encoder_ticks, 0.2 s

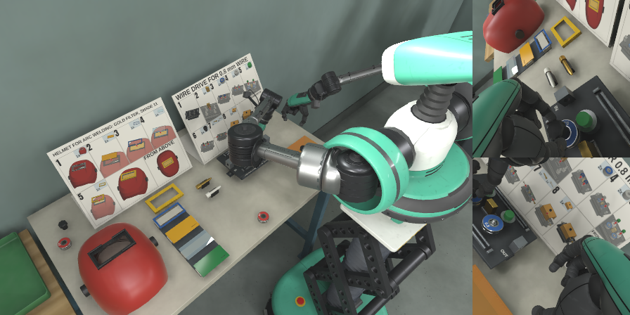R joints 78 46 -92 116 48 -58 53, 458 -54 153, 0 1 -100, 89 45 0, 32, tips 15 14 124, 15 79 125, 6 44 74, -10 40 66, -21 39 59. L joints 80 25 -98 83 66 -111 154, 476 167 106, -1 0 -100, 11 -99 0, 13, tips 16 -27 124, 15 -66 126, 6 -43 74, -10 -40 66, -21 -40 60. Torso joints 367. Base. Camera -219 730 1032, 55 -41 -73, -60 -80 0
2940,2575,1003,3364,2593,1384,2656,32,15,14,124,15,79,125,6,44,74,-10,40,66,-21,39,59,2958,2337,938,2992,2799,790,3806,13,16,-27,124,15,-66,126,6,-43,74,-10,-40,66,-21,-40,60,367,0,0,2048

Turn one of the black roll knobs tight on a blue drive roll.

2940,2574,1003,3364,2593,1383,2656,33,15,14,124,15,79,125,6,43,73,-10,40,66,-21,39,59,2973,2368,912,3062,2749,829,3719,0,16,-32,123,16,-60,124,6,-43,73,-10,-40,65,-21,-40,59,367,0,0,2048
